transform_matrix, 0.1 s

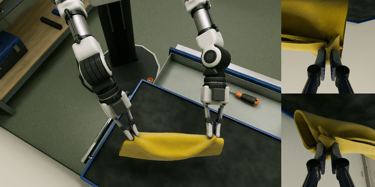R 869 -114 1139, 62 21 -75, -31 95 0, 8. L 938 117 1137, 83 -32 -45, 35 94 -2, 7. Camera 1087 -117 1766, -47 9 -88, 28 96 -5
right matrix: -0.716 -0.313 0.625 0.869 -0.232 0.950 0.209 -0.114 -0.659 0.005 -0.752 1.139; gripper: 0.008
left matrix: -0.430 0.347 0.834 0.938 0.140 0.938 -0.318 0.117 -0.892 -0.020 -0.452 1.137; gripper: 0.007

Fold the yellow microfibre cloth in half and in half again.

right matrix: -0.690 -0.312 0.653 0.881 -0.230 0.950 0.212 -0.118 -0.687 -0.004 -0.727 1.137; gripper: 0.005
left matrix: -0.361 0.348 0.865 0.950 0.116 0.937 -0.328 0.113 -0.925 -0.018 -0.379 1.135; gripper: 0.005
